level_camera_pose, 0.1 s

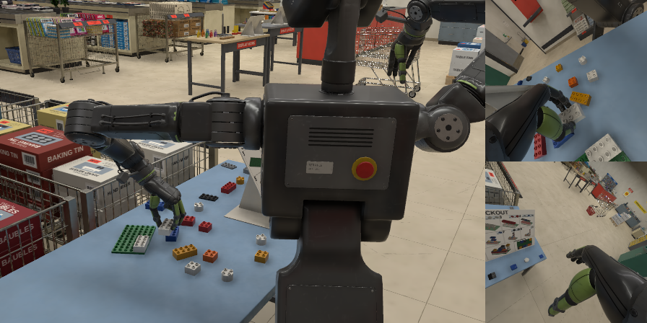R 449 253 1410, 0 100 0, 2 0 100, 96, tips 15 -12 123, 21 106 124, 4 106 125, -13 107 122, -28 104 102. L -203 667 1261, 0 100 -1, -98 1 18, 25, tips 15 -26 124, 23 -67 126, 5 -67 126, -10 -42 56, -22 -41 51. Base. Camera 748, 1 35 94, 100 -2 0
R612563603500600500502500600096t500500500i500500500m500500500r500500500l500500500 L449667565500600499402501518025t500500500i500500500m500500500r500500500l500500500 B500500500

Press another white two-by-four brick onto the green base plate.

L437667575500600500401500510011t503466486i498519494m500518493r499499500
